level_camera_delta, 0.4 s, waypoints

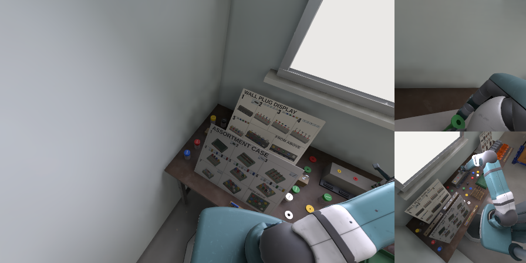R 824 794 261, 2 99 16, 99 -5 16, 0, tips 15 36 124, 16 57 126, 7 45 65. Base. Camera 910, 0 82 58, 100 0 0

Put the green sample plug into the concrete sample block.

R499513500500500500501t501507498i501494498m500500500 B500500500
